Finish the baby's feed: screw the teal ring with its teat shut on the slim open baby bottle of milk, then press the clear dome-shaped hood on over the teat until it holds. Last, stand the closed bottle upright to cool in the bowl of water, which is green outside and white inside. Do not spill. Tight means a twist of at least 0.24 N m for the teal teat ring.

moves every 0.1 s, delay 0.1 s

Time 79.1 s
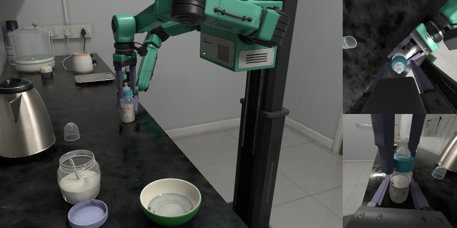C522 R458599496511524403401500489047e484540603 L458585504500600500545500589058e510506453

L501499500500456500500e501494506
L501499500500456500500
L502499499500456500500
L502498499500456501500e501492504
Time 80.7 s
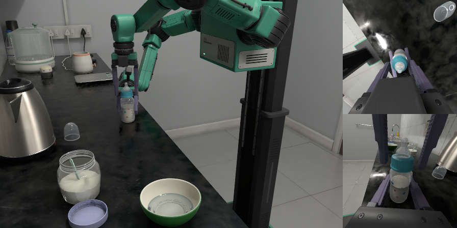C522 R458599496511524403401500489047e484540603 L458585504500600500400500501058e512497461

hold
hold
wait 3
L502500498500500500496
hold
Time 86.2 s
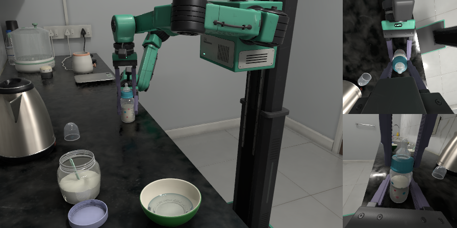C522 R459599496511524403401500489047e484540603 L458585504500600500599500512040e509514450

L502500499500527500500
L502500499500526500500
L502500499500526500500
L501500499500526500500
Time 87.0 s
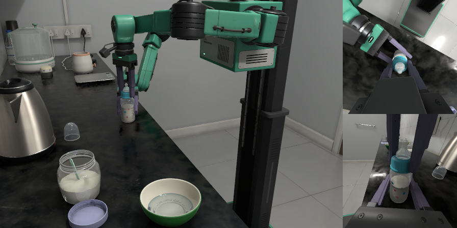C522 R459599496511524403401500489047e484540603 L458585504500600500578500437040e509517449

L501500499500527500500
L502500499500527500500
L502500499500526500500
L502500499500526500500
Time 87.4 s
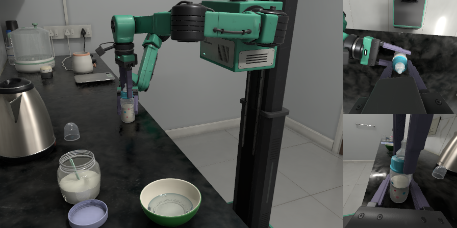C522 R459599496511524403401500489047e484540603 L458585503500600500547500412040e509519449

L501500499500527500500
L501500499500527500500
L501500500500526500500
L502500500500526500500
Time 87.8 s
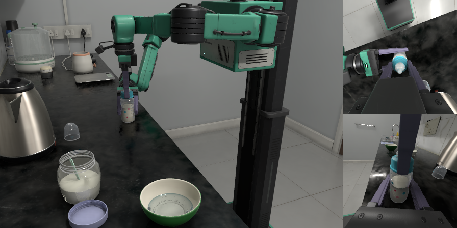C522 R459599496511524403401500489047e484540603 L458586503500600500509500400040e509520449

L502500500500527500500
L502500499500527500500
R501499500500500500500 L501499499500494500500
hold
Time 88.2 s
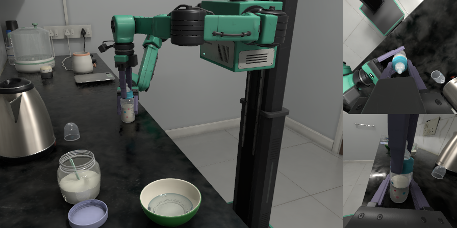C522 R458599496510523403401500490047e485540603 L458586503500600500471500404041e509521449

R501499499500500500505 L501499499
hold
hold
L501499500500500500500
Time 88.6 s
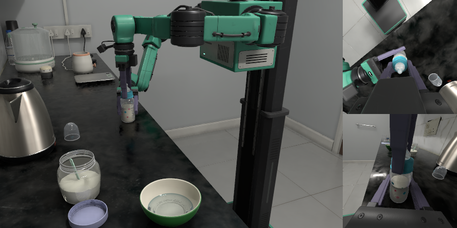C522 R459599496512523403401500488047e484540603 L458586503500600500484500401040e509521449

R501499500500502500500 L501499500500502500500
L501499500500503500500
L501499500500503501500
L501499499500503501500
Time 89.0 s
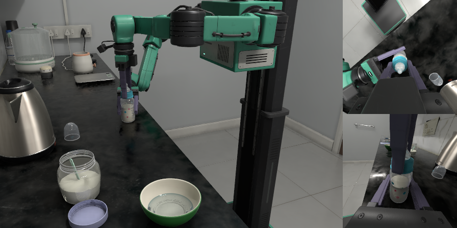C522 R458599496510523403400501490047e485540603 L458586504500600500482500402040e509521449

R502499499 L501499499500504500500
L501499499500505500500
L501499500500505501500
hold
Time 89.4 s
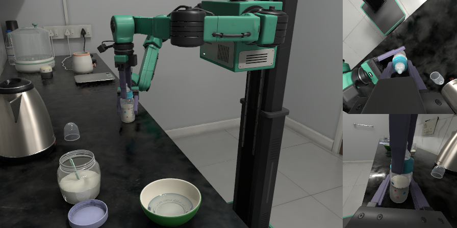C522 R458599496509523403400501491047e485540604 L458586503500600500478500402040e509521449

L501499500500503500500
hold
hold
L501500499500503501500
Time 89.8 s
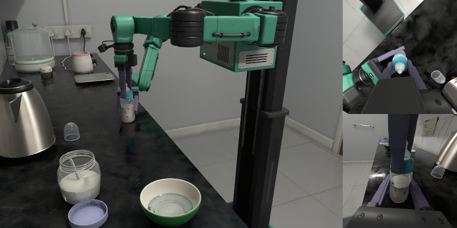C522 R458599496509523403400501491047e485540604 L458586504500600500475500403040e509521449

hold
hold
L501500499500502500500
L501500499500503500500
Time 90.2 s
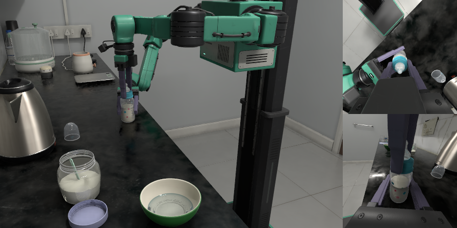C522 R458599496509523403400501491047e485540604 L458586504500600500474500404041e509522449

hold
hold
L502500499500503500500
L502500499500504500500
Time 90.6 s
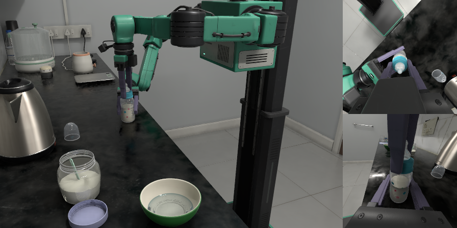C522 R458599496509523403400501491047e485540604 L458586504500600500472500404041e509522449

L502500499500504500500
L502500499500505500500
R502499499500498500500 L502500499500505500500
L501500499500505500500
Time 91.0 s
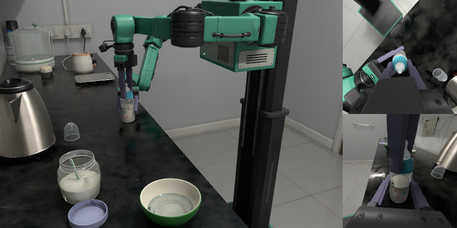C522 R458599496509523403400500491047e485540604 L458586503500600500468500405041e509522449

R502499500500497500500 L501500499500505500500
L501500499500505500500
L501500499500505501500
L502499499500505501500
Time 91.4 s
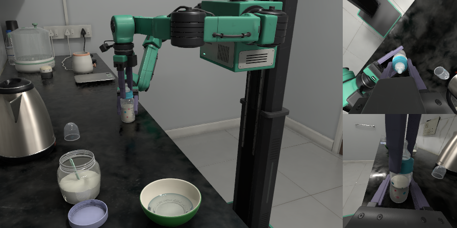C522 R458599496510523403401501489047e485540603 L458586503500600500463500407041e509522449

L502499499500504500500e500496501
L502499499500504500500
L501499499500505500500
hold
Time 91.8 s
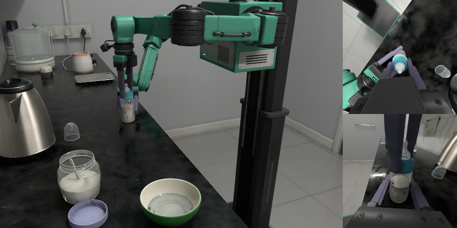C522 R458599496510524403401500490047e485540603 L458586503500600500460500409041e509521449

L502499499500503500500
L502499500499503500500
L502499500499503500500
L502499500500503500500
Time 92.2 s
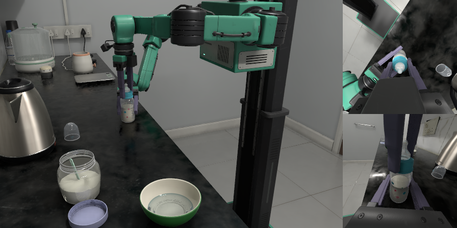C522 R458599496510523403401500490047e485540603 L458586503500600500457500410041e509521449

hold
R502499499 L502499499500503500500
L501499499500504500500
hold
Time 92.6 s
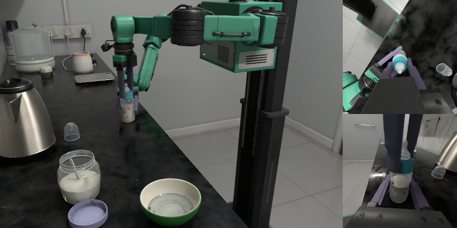C522 R458599496510523403401500490047e485540604 L458586503500600500456500410041e509521449

L502499500500503501500
hold
L502499500500503500500
L502499499500504500500
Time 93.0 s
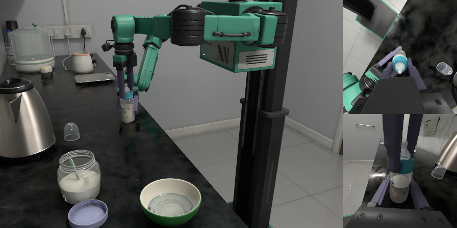C522 R458599496510523403401500490047e485540604 L458586503500600500454500411041e509521449

L502499499500505500500
L501499499500505500500
L501499500500505500500
L501499500500505500500
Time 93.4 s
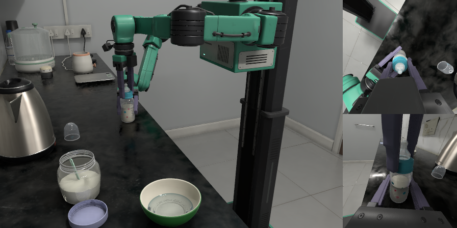C522 R458599496510523403401501490047e485540603 L458586503500600500450500413041e509521449

L501499500500505500500
L502499500500505501500
L502499500500505501500
hold
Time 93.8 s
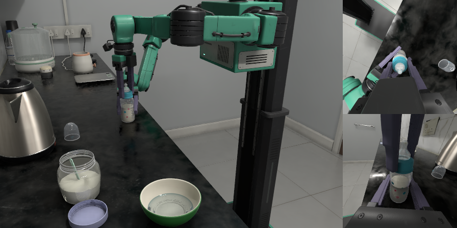C522 R458599496510523403401501490047e485540603 L458586503500600500446500416041e509521449

hold
L502499500501502500525
hold
hold
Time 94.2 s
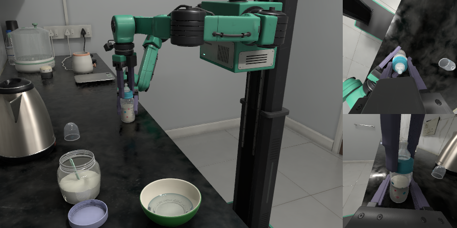C522 R458599496510523403401501490047e485540603 L458586503500600500444500417041e509521449

R502499499500498500500 L501499500500501500500
L501500499
R501499499500501501500
hold
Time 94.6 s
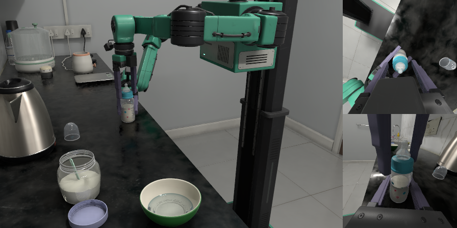C522 R459599496512523404401501488047e484540603 L458586504500600500444500417066e509521449

hold
R501499500
hold
L501497499500498500500
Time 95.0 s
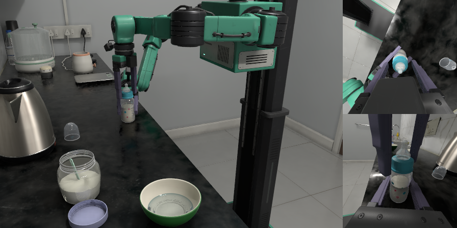C522 R459599496511523403401500489047e485540603 L458586504500600500444500417066e509521449

L502495500500496500500
L502492500500494500500
L501490500500492500500
L501488499500490500500
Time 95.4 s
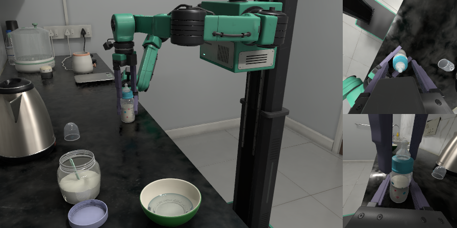C522 R458599496511523403401500489047e485540603 L458584504500600500448500415066e509521449

L501486499500488500500
L501485498500485500500
L501484498500483500500
L501484497500483500500
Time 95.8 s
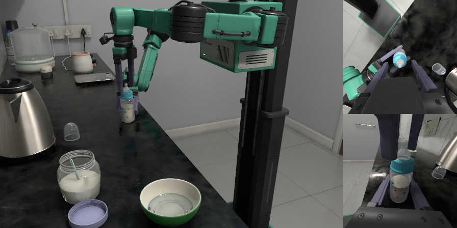C522 R458599496511523403401500489047e485540603 L458579503500600500465500406066e509518449

L500485497500483500500
L500487497500483500500e501491501
L500488497500483500500
L500488496500482500500
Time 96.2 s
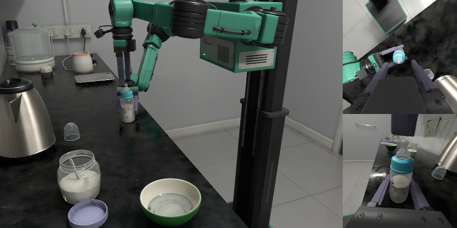C522 R458599496511523403401500489047e485540603 L457572502500600500490500401066e510515449

L500488496500482500500
L499489496500483500500
L499491496500483500500
L499492496499483500500
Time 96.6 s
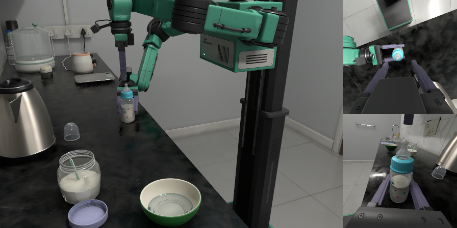C522 R458599496511523403401500489047e485540603 L456568501500600501517501401066e510513449

L499492495499483500500
L499493495500483500500
L499494495500483501500e501494500
L498495494500482501500
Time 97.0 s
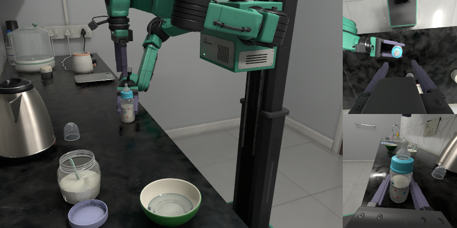C522 R458599496511523403401500489047e485540603 L455565499500600500542500409066e510511449

L498496493500482500500
L497497493500483500500
L497497493500483500500
L497497493500483500500
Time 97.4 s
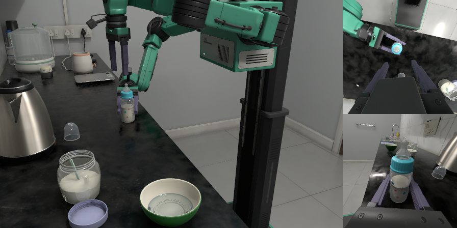C522 R458599496511523403401500489047e485540603 L454563497500600500564500423066e511509449

L497498493500483500500
L497500493500483500500
L497501492500483500500e501497500
L496501491500482500500
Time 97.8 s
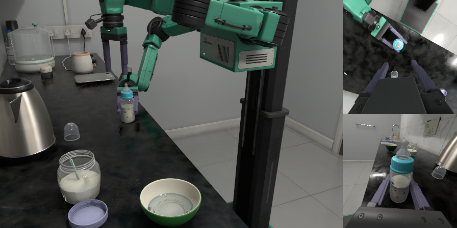C522 R458599496511523403401500489047e485540603 L452563494500600500582500442066e511509449

L496501490500482500500
L496502491501483500500
L496503491502483500500
L496504491503483500500
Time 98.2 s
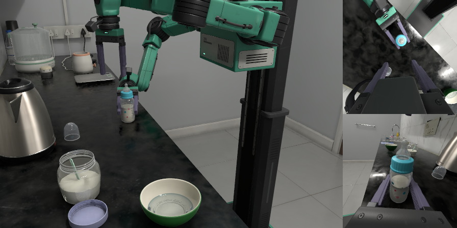C522 R458599496511523403401500489047e485540603 L449564490501600501594500466066e511509448

L496504491503483500500
L495504491504483500500
L495505491505483500500
L495506492505483500500
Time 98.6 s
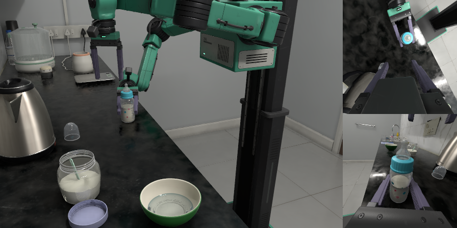C522 R458599496511523403401500489047e485540603 L447566487500600506600500492066e512511446

L495507493505482500500e502503495
L494507492506482501500
L493507492506483501500
L493508492506483502500
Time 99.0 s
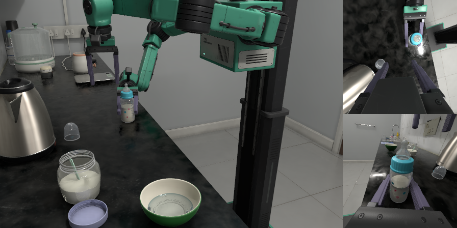C522 R458599496511523403401500489047e485540603 L444569483498599514598500519066e513512443

L493508492506483502500
L493509491506483503500
L492509491506483503500
L492510492506483504500e506505490
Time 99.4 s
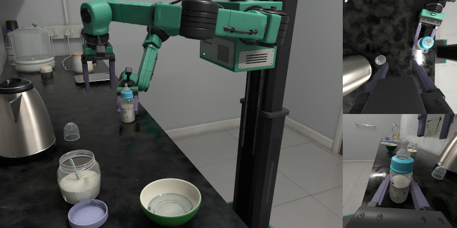C522 R458599496511523403401500489047e485540603 L440573480490597521590500543066e515516438

L492511492506482504500
L492510492505482504500
L491510492505483505500
L492511492505483505500
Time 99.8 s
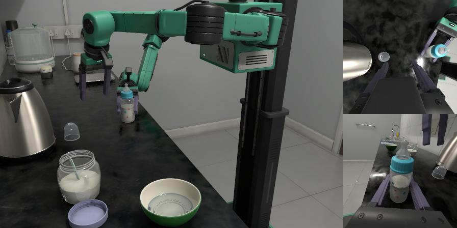C522 R458599496511523403401500489047e485540603 L435578477479595525576500565066e518518434

L492511492504483505500
L492511493504483505500
L491511493503483505500
L490510494502483504500
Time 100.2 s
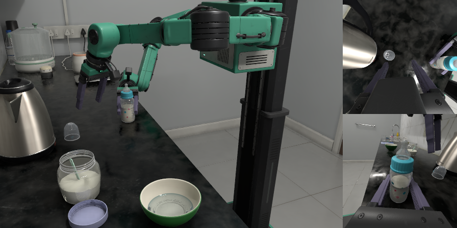C522 R458599496511523403401500489047e485540603 L431583473466591524556499583066e521521430

L491511495502482504500e498503502
Re499498498 L491512495502482504500
L492512495501483504500
L493512496500485503500
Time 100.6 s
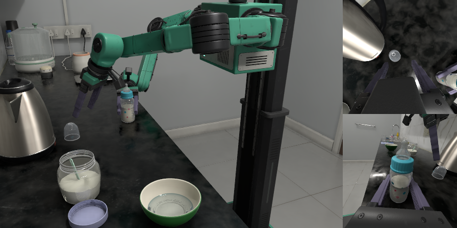C522 R458599496511523403401500489047e485540603 L427588471456588516533499595066e520522430

L494512497500486502500
L494509497501488501500
L496508498500491501500
L498505499500493501500
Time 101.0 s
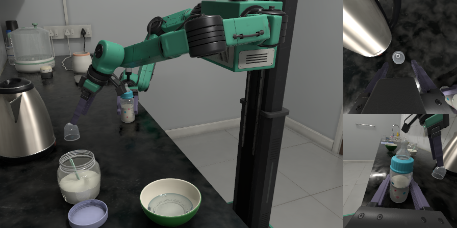C522 R458599496511523403401500489047e485540603 L423594469451587507512499599066e518525433

L500503500500495501500
L500501500
hold
L501499500500500500500
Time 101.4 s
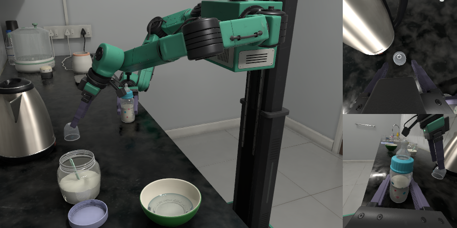C522 R458599496511523403401500489047e485540603 L422596469450587503505500600066e517526434

hold
hold
L500501499
L499505499500500500503
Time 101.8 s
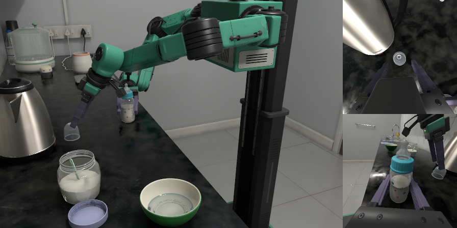C522 R458599496511523403401500489047e485540603 L422596469450587503505500600066e517526434

L497509500
L495512500500500500496
L494513499500500500496
L493513499
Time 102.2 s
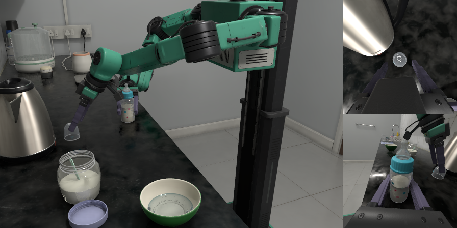C522 R458599496511523403401500489047e485540603 L420600469451587503505500600069e515529437

L493513500
L494511501500501501496
L496508501
L498505500
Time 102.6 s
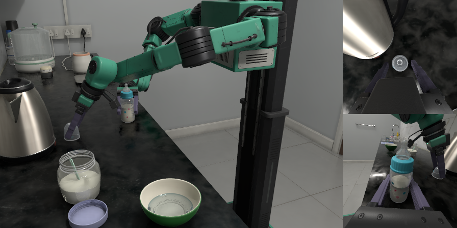C522 R458599496511523403401500489047e485540603 L416606469451587503505499600061e513533441

L500502500
hold
hold
L502499499499500500503
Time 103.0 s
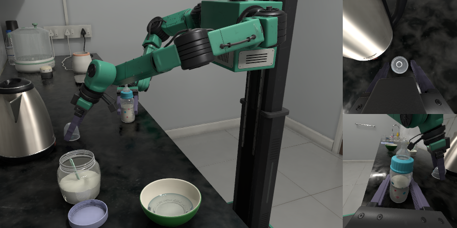C522 R458599496511523403401500489047e485540603 L415607469450587503506500600061e513534442

hold
hold
L502499500500500500496
hold
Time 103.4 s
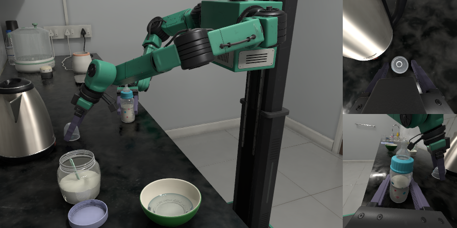C522 R458599496511523403401500489047e485540603 L416607469450587502506501600064e513534442

hold
L501499500501500500496
hold
L502499499500500500496
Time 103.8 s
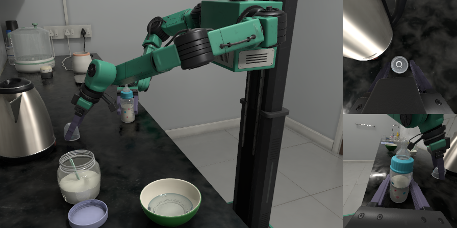C522 R458599496511523403401500489047e485540603 L416607469451587503506500600056e513534442

L502499499
L501499499500500500496
L501499500
L502499500500500501496
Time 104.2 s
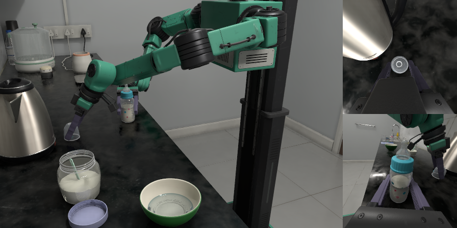C522 R458599496511523403401500489047e485540603 L416607469451587503506500600048e513534442

hold
hold
L501499500500500500496
L501499500500500500496
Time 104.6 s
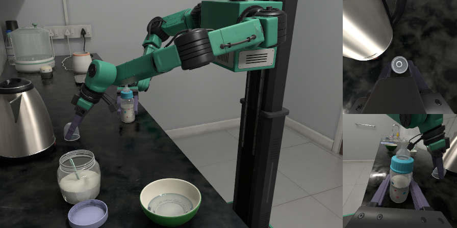C522 R458599496511523403401500489047e485540603 L416607469450587503506500600046e513534442

L502499500500500500506
hold
L502499499500500500506
hold
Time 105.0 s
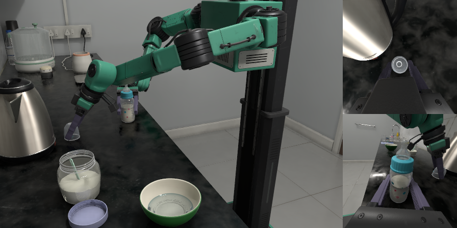C522 R458599496511523403401500489047e485540603 L416607469450587503506500600045e513534442

L501498500500500500508
L501496500
L502493500
L503489500
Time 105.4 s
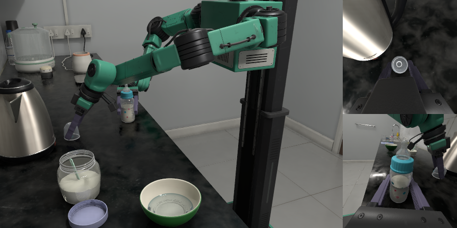C522 R458599496511523403401500489047e485540603 L415607469450587503506500600045e513534442

L504485500
L505480501
L506475503
L509471506
